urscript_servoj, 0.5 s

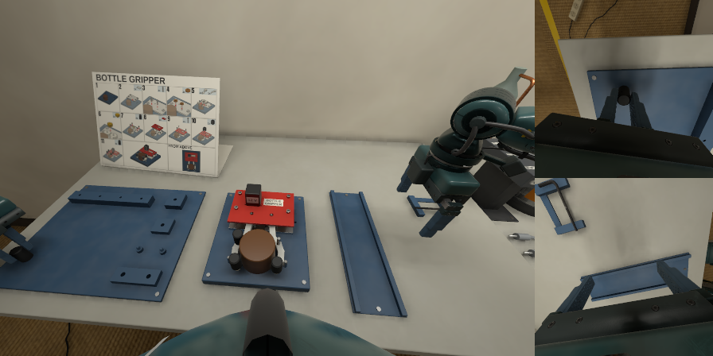R joints 95 69 -91 115 -87 93 -39, 400 -310 937, 0 0 -100, -100 9 0, 110. L joints 102 95 -110 98 -92 82 -106, 343 543 858, 0 0 -100, 94 -33 0, 21. Torso joints 344. Base. Head 0 42. Camera 113 0 1278, 74 0 -67, 0 -100 0
servoj([1.6559, 1.2083, -1.5841, 2.0092, -1.5136, 1.6192, -0.6768]) # right
rq_move(0) # right
servoj([1.7756, 1.6506, -1.9256, 1.7038, -1.6095, 1.4227, -1.8463]) # left
rq_move(205) # left
set_torso([0.344])
set_base([0.000, 0.000, 0.0000])
set_head([0.0009, 0.7329])

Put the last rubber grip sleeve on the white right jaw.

servoj([1.7846, 1.6559, -1.9041, 1.7165, -1.6087, 1.4532, -1.8395]) # left
rq_move(255) # left
set_base([0.000, 0.000, -0.0002])
set_head([-0.0018, 0.7329])
